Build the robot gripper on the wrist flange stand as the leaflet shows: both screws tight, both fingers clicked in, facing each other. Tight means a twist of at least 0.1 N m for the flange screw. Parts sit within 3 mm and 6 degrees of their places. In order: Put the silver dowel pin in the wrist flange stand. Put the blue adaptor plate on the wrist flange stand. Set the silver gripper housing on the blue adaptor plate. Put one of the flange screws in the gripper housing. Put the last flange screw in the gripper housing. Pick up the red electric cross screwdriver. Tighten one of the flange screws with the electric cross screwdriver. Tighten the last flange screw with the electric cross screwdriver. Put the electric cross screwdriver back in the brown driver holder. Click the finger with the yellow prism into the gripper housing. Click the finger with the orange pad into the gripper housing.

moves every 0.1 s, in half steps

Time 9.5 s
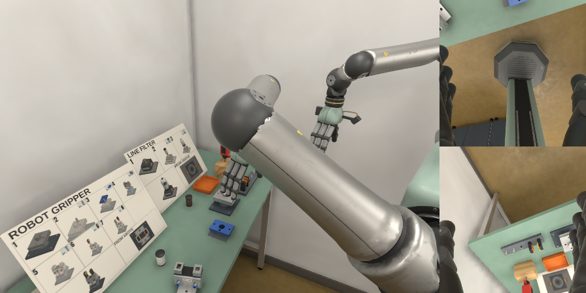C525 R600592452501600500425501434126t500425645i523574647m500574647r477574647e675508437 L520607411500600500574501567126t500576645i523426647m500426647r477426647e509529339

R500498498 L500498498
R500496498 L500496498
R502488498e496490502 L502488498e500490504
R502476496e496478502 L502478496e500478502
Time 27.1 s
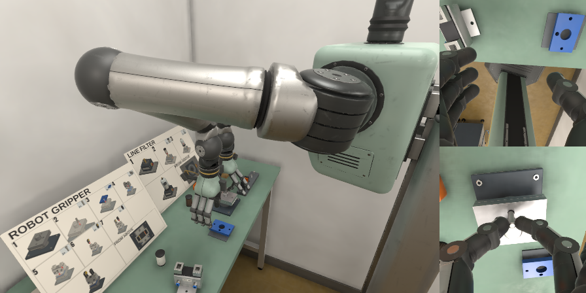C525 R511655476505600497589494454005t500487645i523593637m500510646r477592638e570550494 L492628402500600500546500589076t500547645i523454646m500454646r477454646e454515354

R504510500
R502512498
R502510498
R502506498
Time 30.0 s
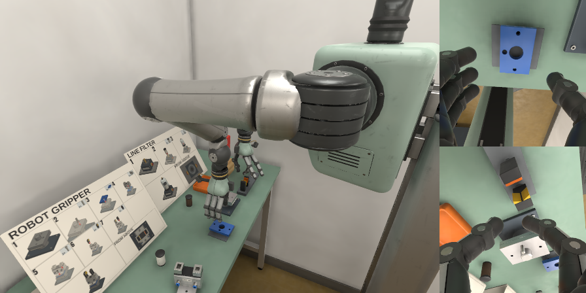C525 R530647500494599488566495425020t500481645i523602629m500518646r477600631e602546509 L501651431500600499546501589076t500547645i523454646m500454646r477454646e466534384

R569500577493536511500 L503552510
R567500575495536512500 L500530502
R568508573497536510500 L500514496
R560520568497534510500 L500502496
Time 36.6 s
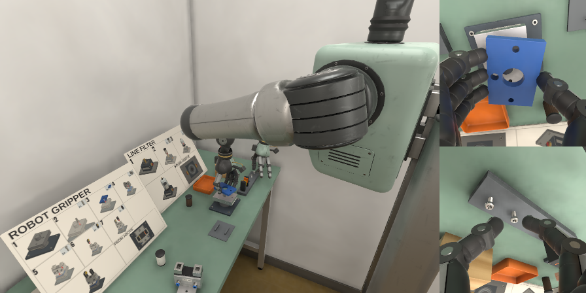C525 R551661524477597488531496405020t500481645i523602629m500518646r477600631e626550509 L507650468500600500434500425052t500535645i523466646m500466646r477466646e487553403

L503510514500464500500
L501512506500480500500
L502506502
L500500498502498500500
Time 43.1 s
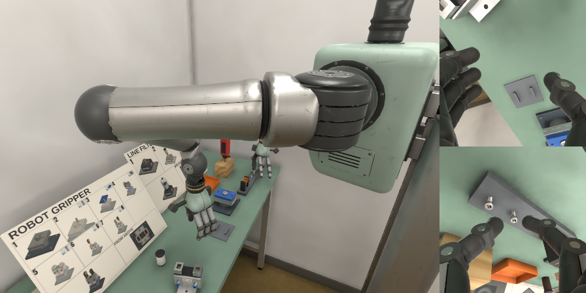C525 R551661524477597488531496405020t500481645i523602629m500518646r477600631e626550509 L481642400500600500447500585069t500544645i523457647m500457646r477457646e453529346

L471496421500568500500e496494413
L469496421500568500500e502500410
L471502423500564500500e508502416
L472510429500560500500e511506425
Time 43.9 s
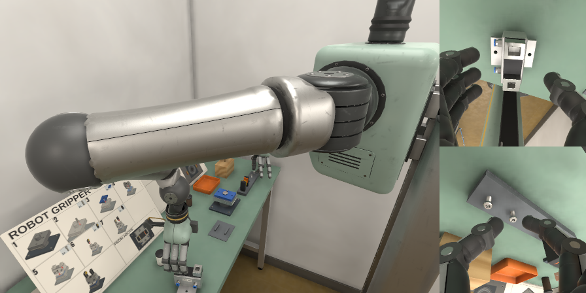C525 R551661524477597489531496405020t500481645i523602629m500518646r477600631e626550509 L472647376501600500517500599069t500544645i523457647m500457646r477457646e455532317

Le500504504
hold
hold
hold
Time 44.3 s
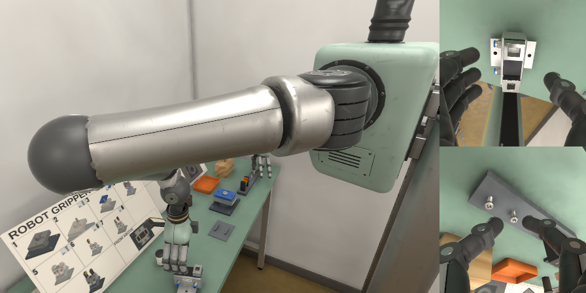C525 R551661524477597489531496405020t500481645i523602629m500518646r477600631e626550509 L472647376500600500517500599069t500544645i523457647m500457646r477457646e455533317

hold
hold
L502500500
hold
hold
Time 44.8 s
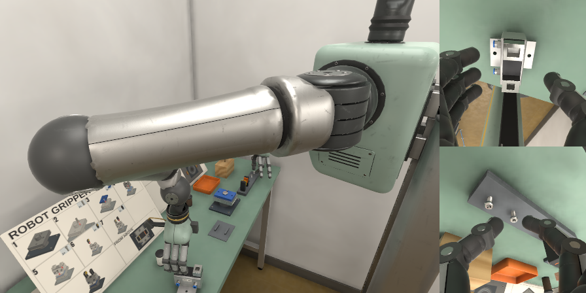C525 R551661524477597489531496405020t500481645i523602629m500518646r477600631e626550509 L472647376500600500517500599069t500544645i523457647m500457646r477457646e455533318

Li500501500m500501500r500501500
L506506499t500499500
L512516497t500498500i500502500m500502500r500502500
L519534494t500499500i500501500m500501500r500501500
L523548492t500495500i500503500m500503500r500503500
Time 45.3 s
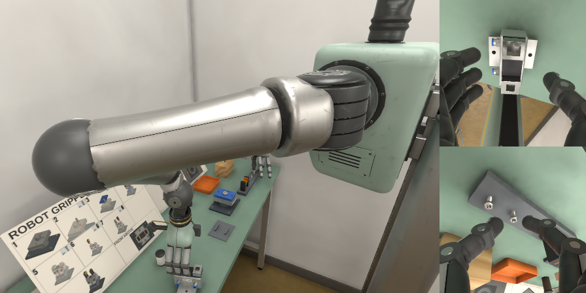C525 R551661524477597489531496405020t500481645i523602629m500518646r477600631e626550509 L474651376500600500517500599067t500543645i523458647m500459646r477459646e455535319

L515552493t500499500i500501500m500501500r500501500
L506548497t500496500i500504500m500505500r500504500
L502536500t500495500i500505500m500505500r500505500
L502524498i500505500m500505500r500505500
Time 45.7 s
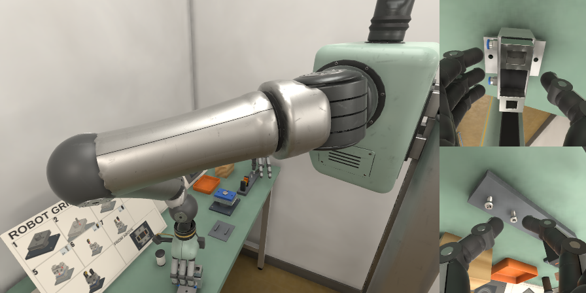C525 R551661524477597489531496405020t500481645i523602629m500518646r477600631e626550509 L476661376500600500517500599059t500540645i523462647m500463646r477462646e455541322

L502512498i500501500m500501500r500501500
Lt500491499i500505500m500505500r500505500
Lt500499500i500501500m500500501r500501500
Lt500494499i500504500m500503500r500504500
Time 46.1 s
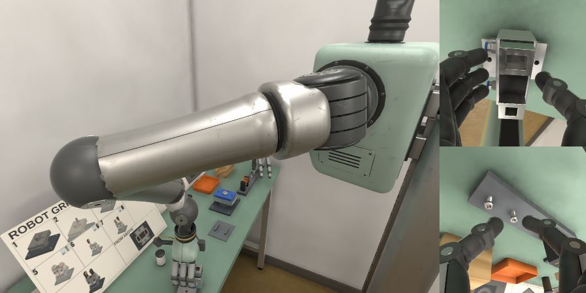C525 R551661524477597489531496405020t500481645i523602629m500518646r477600631e626550509 L476663376500600500517500599049t500533645i523467647m500466647r477467646e456542323

Lt500499500i500501500m500501500r500501500
Lt500496500i500505500m500505500r500504500
Lt500496500i500507500m500508500r500507500
Lt500496500i500510500m500510500r500510500
Lt500496500i500505500m500505500r500505500
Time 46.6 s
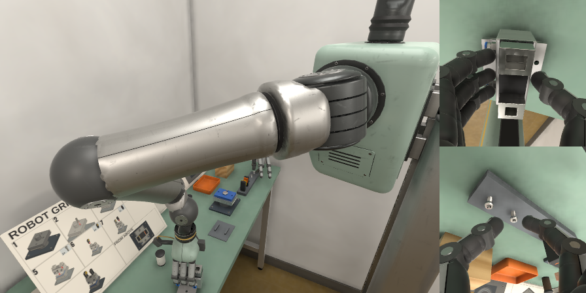C525 R551661524477597489531496405020t500481645i523602629m500518646r477600631e626550509 L476663376500600500517500599037t500529645i523474647m500474647r477474647e456542323

Lt500496500i500505500m500505500r500505500
Lt500499500i500501500m500501500r500501500
Lt500490497i500506498m500506498r500506498
Lt500481494i500511497m500510497r500510497
Lt500478492i500512496m500512496r500511496
Lt500480493r500511497
Lt500480493i500512497m500512497
hold
Lt500481493i500511497
Lt500481494m500511497
L500486498t500482494
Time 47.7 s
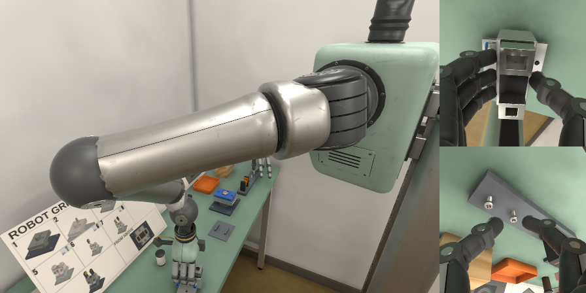C525 R551661524477597489531496405020t500481645i523602629m500518646r477600631e626550509 L476663375500600500517500599033t500526644i523476646m500476646r477476646e456542323

L500468498r500510498
L502438498e496464482
L504412500500498500500e496452482
L509402515500492500500
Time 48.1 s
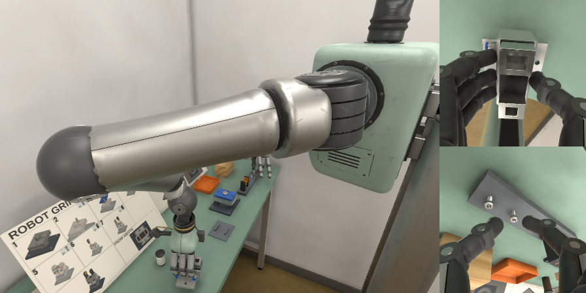C525 R551661524477597489531496405020t500481645i523602629m500518646r477600631e626550509 L476651376500600500516500599033t500527644i523476646m500476647r477476647e455535319

L515408536500486500500
L524438564500476500500t500483494i500510497m500510497
L532470591498466498500
L537488604498460498500e492502626
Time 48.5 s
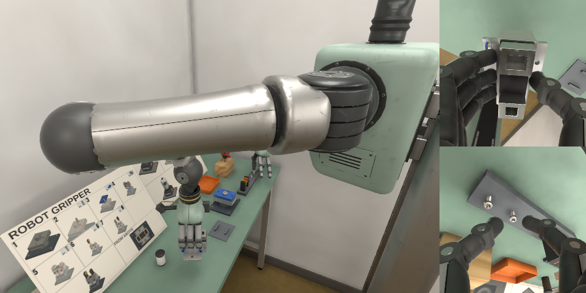C525 R551661524477597489531496405020t500481645i523602629m500518646r477600631e626550509 L480638389500600500499500600033t500527644i523476646m500476646r477476647e453531330

L537494604500460500500
L537496602502460500500
L539496598500460500500
L539496598500460500500
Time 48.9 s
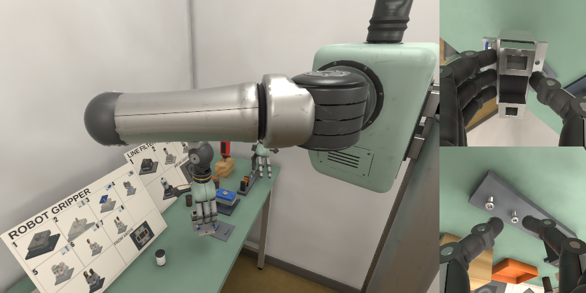C525 R551661524477597488531496405020t500481645i523602629m500518646r477600631e626550510 L488638412500600500468500595033t500527644i523476646m500476646r477476647e454534356

L537496600502460500500
L535496602502460500500
L535496598500462500500
L535496598500462500500e550510593
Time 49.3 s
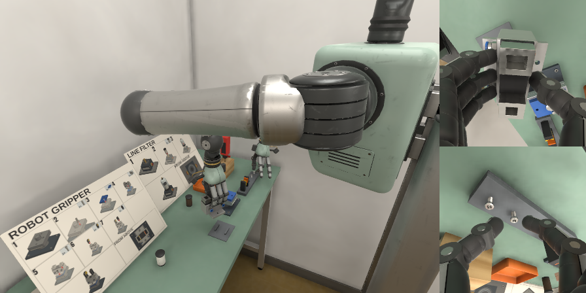C525 R551661524477597488531496405020t500481645i523602629m500518646r477600631e626550509 L495638435500600500442501581033t500527644i523476646m500476646r477476647e462537377

L537496600502460500500e554508587
L537494600502460500500e561510584
L535494596502462500500e567512582
L534498591502464500500e571512577
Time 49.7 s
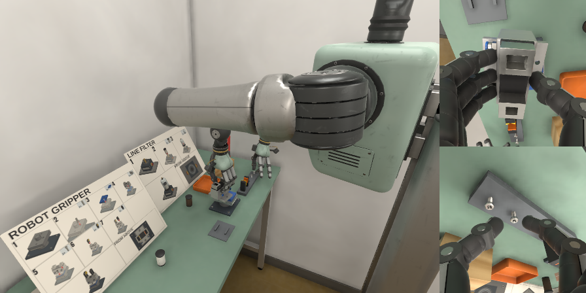C525 R551661524477597488531496405020t500481645i523602629m500518646r477600631e626550509 L503638458500600500420500560033t500527644i523476646m500476646r477476647e475540396

L529502579502468500500
L519508552502478500500
L506514521502490500500
L500510502
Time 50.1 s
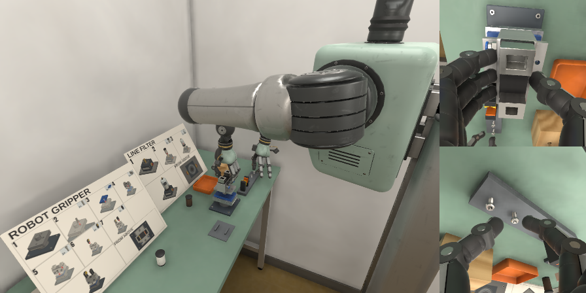C525 R551661525477597488531496405020t500481645i523602629m500518646r477600631e626550509 L507641471500600500411500545033t500527644i523476646m500476646r477476647e486542405

hold
hold
hold
hold
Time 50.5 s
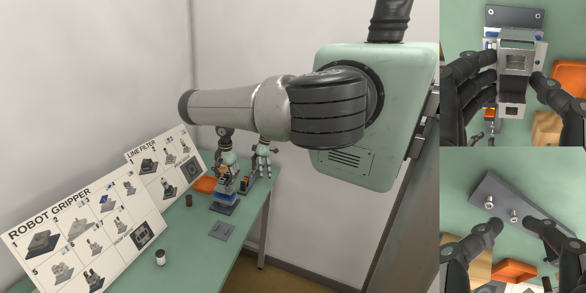C525 R551661524477597489531496405020t500481645i523602629m500518646r477600631e626550509 L507642470501600501411500545033t500527644i523476646m500476646r477476647e486543405

hold
hold
L501496494
hold
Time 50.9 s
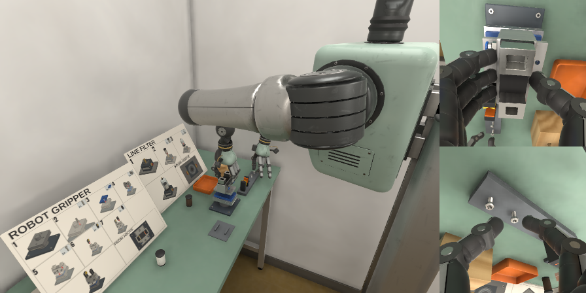C525 R551661524477597488531496405020t500481645i523602629m500518646r477600631e626550509 L507642470500600501411500546033t500527644i523476646m500476646r477476647e486543405

hold
L500494496
hold
L500498496
L502502496
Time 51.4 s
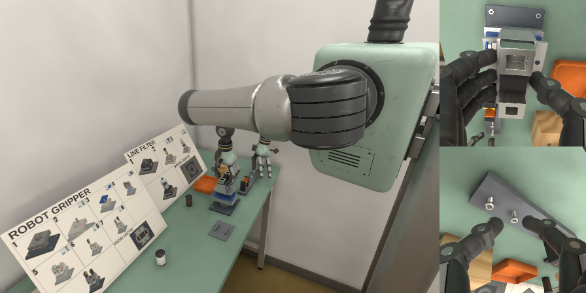C525 R551661524477597488531496405020t500481645i523602629m500518646r477600631e626550509 L507642470500600501411500546033t500527644i523476646m500476646r477476647e485543405

L502506496
L502506496498500500500
L500506496
L500506496
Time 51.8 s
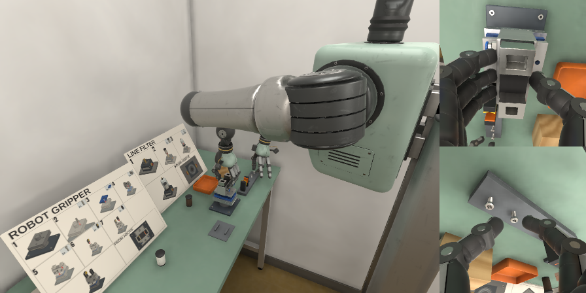C525 R551661524477597488531496405020t500481645i523602629m500518646r477600631e626550509 L507644470501600500411501546033t500527644i523476646m500476646r477476647e487544406

L500506496
L500506496
L500508496
L500508496
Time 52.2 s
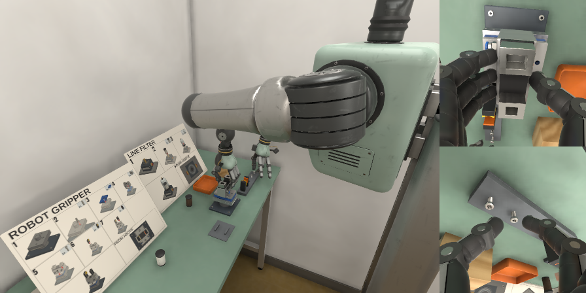C525 R551661524477597488531496405020t500481645i523602629m500518646r477600631e626550509 L507647470501600500411501546033t500527644i523476646m500476646r477476647e488546406

L500506496
L501504494
L500496496
hold
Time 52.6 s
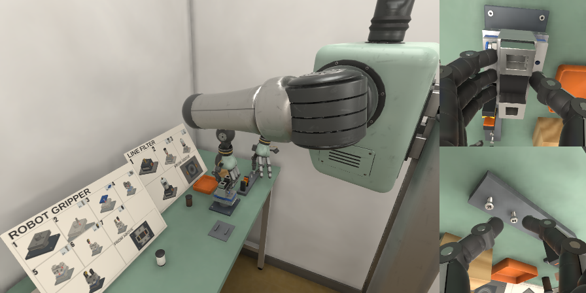C525 R551661524477597488531496405020t500481645i523602629m500518646r477600631e626550509 L507647470501600500411501546033t500527644i523476646m500476646r477476647e488546406

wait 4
L500498496t500484495i500508498m500509498r500509497
Lt500493498i500504499m500504499r500504499
Lt500501500i500499500m500499500r500500501
Lr500499500
hold
Lt500501500i500499500m500499500r500499500
Lt500502500i500498500m500498500r500498500
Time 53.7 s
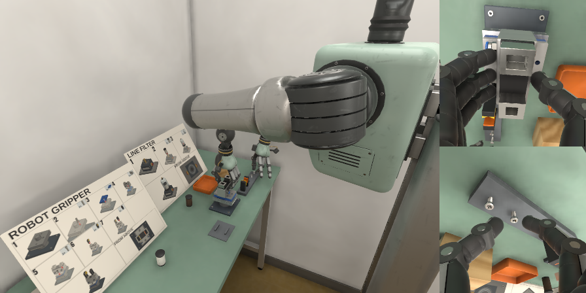C525 R551661524477597488531496405020t500481645i523602629m500518646r477600631e626550509 L507647470501600500411501546037t500529644i523474647m500474647r477474647e488546406

Lt500506500i500493500m500493500r500494500
Lt500508500i500492500m500492500r500492500
Lt500506501
Lt500502501
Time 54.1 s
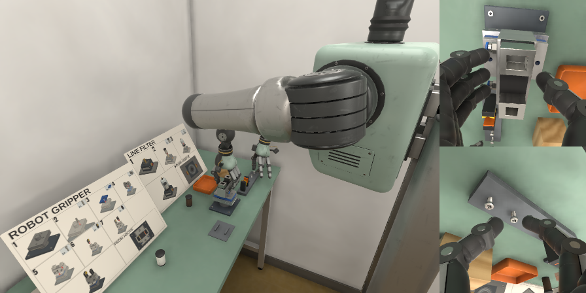C525 R551661524477597488531496405020t500481645i523602629m500518646r477600631e626550509 L507647470501600500411501546052t500536645i523467647m500467647r477467647e488546406

hold
Lt500500499
L500490498t500501500i500499500m500499500r500499500
L500480498t500501500
L500458496t500503500i500497500m500497500r500497500
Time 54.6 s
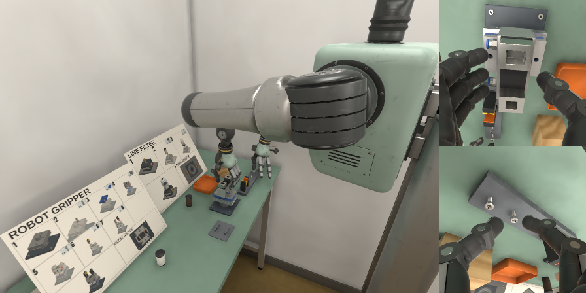C525 R551661524477597488531496405020t500481645i523602629m500518646r477600631e626550509 L507644471501600500411501546053t500536645i523466647m500466647r477466647e487545406

L501438492t500501500i500499500m500499500r500499500
L497434472500506500500t500503500i500496500m500496500r500496500e471442489
L495442443500516500500t500501500i500499500m500499500r500499500e458418480
L493462419500522500500t500504500i500496500m500496500r500496500e448434459
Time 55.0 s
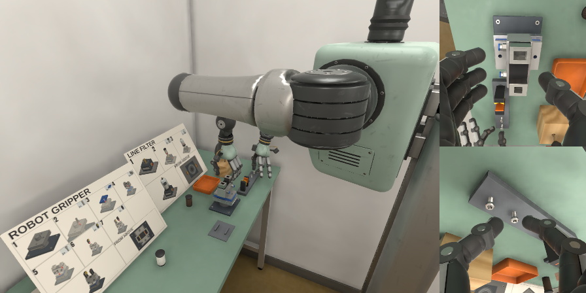C525 R551661524477597488531496405020t500481645i523602629m500518646r477600631e626550509 L507631463500600500415500552057t500538645i523463646m500463647r477463647e480533402

L493480403500524500500t500501500i500499500m500499500r500499500e444466449
L493490399498526500500t500504500i500497500m500497500r500496500
L491490399498528500500t500501500i500499500m500499500r500499500
L493490399498528500500t500504500i500496500m500496500r500496500
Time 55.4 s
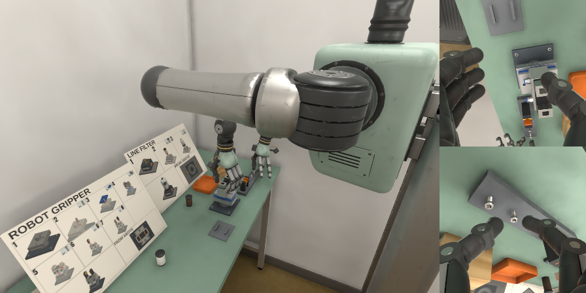C525 R551661524477597489531496405020t500481645i523602629m500518646r477600631e626550510 L505629441500600500427500568062t500540645i523461646m500461647r477461647e468527389

L493490401500528500500t500501500i500499500m500499500r500499500
L493490401500528500500t500504500i500497500m500496500r500497500
L493492399498528500500t500501500i500499500m500499500r500499500
L493492407498524500500t500504500i500496500m500496500r500496500
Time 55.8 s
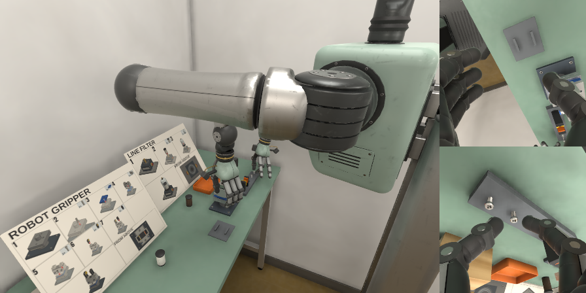C525 R551661524477597488531496405020t500481645i523602629m500518646r477600631e626550509 L504627420500600500443500582067t500543645i523459646m500458647r477459647e460524374

L494492417500522500500t500501500i500499500m500499500r500499500e479484446
L496494435500518500500t500504500i500496500m500497500r500496500e488488461
L498496458500510500500t500507500i500494500m500494500r500494500
L498498478498504500500t500510500i500491500m500491500r500491500
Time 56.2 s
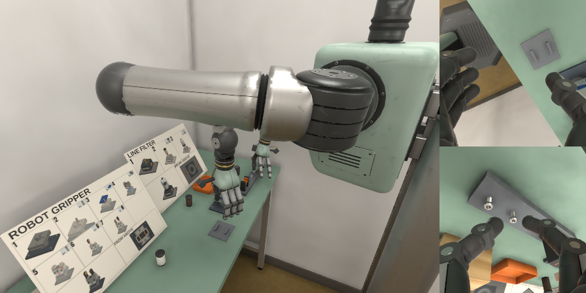C525 R551661524477597489531496405020t500481645i523602629m500518646r477600631e626550509 L504626408500600500452500588077t500548645i523453647m500453647r477453647e456522364

L499498492t500511500i500489500m500489500r500489500
Lt500510500i500490500m500490500r500490500
Lt500507500
hold
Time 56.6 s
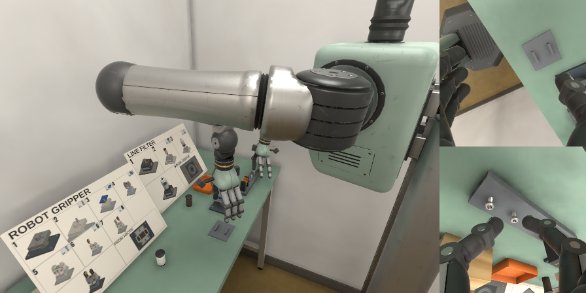C525 R551661524477597488531496405020t500481645i523602629m500518646r477600631e626550509 L503626408500600499453500588098t500558645i523443647m500443647r477443647e456522363

hold
hold
R495502493
R487508491t500499500
R481516488
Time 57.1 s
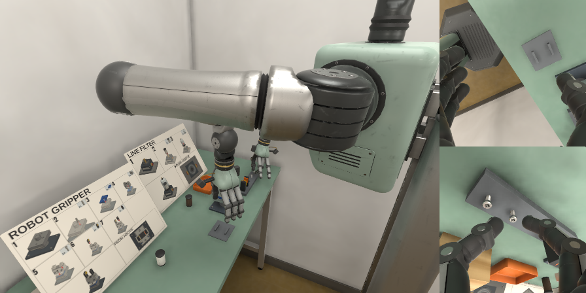C525 R550662523477597488531496405020t500480645i523602629m500518646r477600631e625551509 L504626408500600499452501588099t500559645i523442647m500442647r477442647e456522364

R481522488502498500500
R487520489
R493514493
R496506496
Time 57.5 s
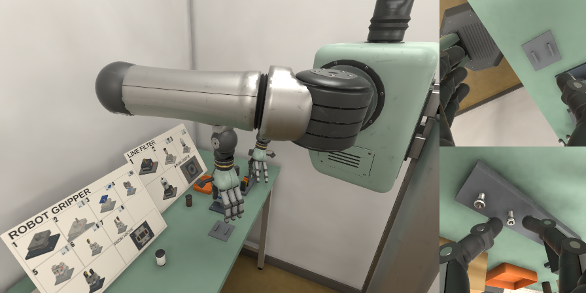C525 R546667522477597489532497405021t500480645i523602629m500518646r477600631e621554509 L503626408500600499452501588099t500559645i523442647m500442647r477442647e456522364

hold
R502498498
Rt500502500m500499500r500503498
Rt500505500m500495500
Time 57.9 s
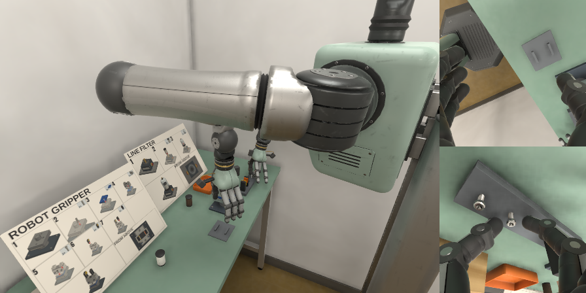C525 R546667522477597489532497405019t500481645i523602629m500517646r477601631e621554508 L503626408500600499452501588099t500559645i523442647m500442647r477442647e456522364

hold
Rt500505500m500495500
Rt500502499i500500501m500497499
Rt500503499i500497503m500496498r500496503
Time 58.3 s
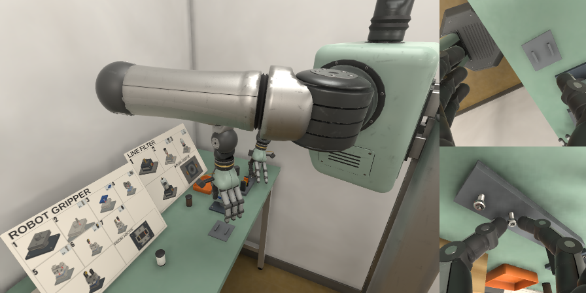C525 R546667522477597489532497405010t500485644i523603629m500512646r477602629e621554508 L503626408500600499452501588099t500559645i523442647m500442647r477442647e456522364

Rt500499500i500499500m500500501r500501500
Rt500502499i500499501m500497499r500499501
Ri500499500r500497503
Ri500499500r500495504
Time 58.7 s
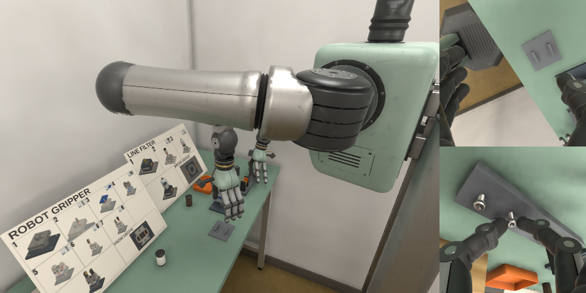C525 R546667522477597489532497405008t500486644i523599633m500511646r477600632e621554508 L503626408500600499452501588099t500559645i523442647m500442647r477442647e456522364

Rt500502500i500498501r500494504
R500496498i500495504r500496503
R500486498i500497503r500497502
R500472496i500496503r500498502
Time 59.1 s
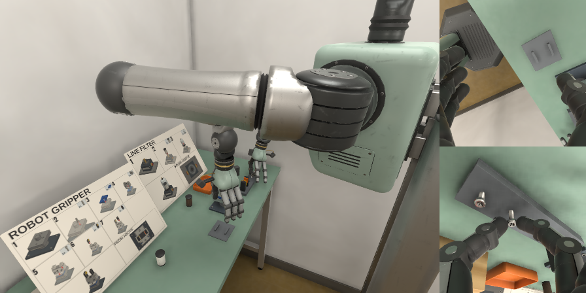C525 R546665522477597489532497405008t500486645i523595635m500511646r477594636e621554509 L503626408500600499452501588099t500559645i523442647m500442647r477442647e456522364

R500456498
R500440496
R500420496
R494404495500502498500
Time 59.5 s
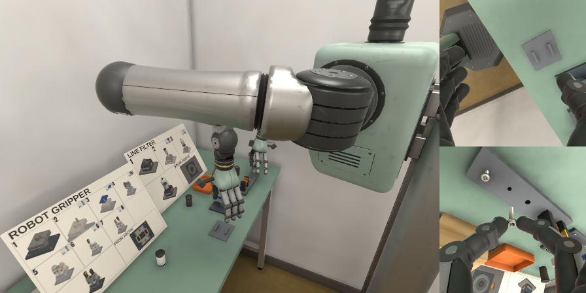C525 R546651522477597489532497405008t500486645i523593637m500511646r477593637e626548510 L503626408500600499452501588099t500559645i523442647m500442647r477442647e456522364

R477404484501512494500
R457416468501522490500
R434442452501530484500
R417468442502538480500e383496501
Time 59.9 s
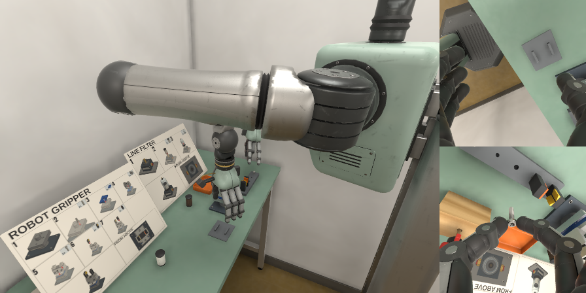C525 R536636515484598494513496401008t500486645i523593637m500511646r477593637e620542512 L504626408500600499452500588099t500559645i523442647m500442647r477442647e456522364

R408486435500542478500e360498491
R408492435498544476500e349488478
R412494434496544476500e343476463
R414494436496544478500e344464449
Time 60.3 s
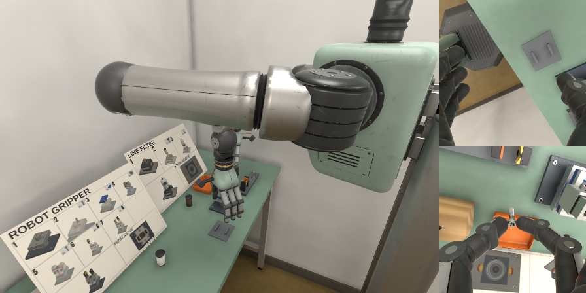C525 R516634501500600496480496402008t500486645i523593637m500511646r477593637e589539507 L503626408500600499452501588099t500559645i523442647m500442647r477442647e456522364

R418498432496540480500e357466435
R422502429494534481500e367478421
R433508422493526485500e383484419
R449520421495518488500e405494419
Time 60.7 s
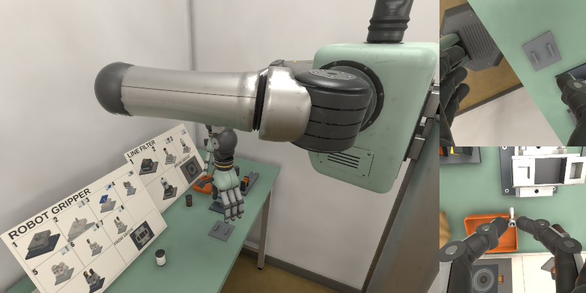C525 R502635487511599491458496409008t500486645i523593637m500511646r477593637e561534492 L503626408500600499452500588099t500559645i523442647m500442647r477442647e456522364

R467538441497510494500e434518434
R481554462498504498500e459540448
R496550482
R501534494
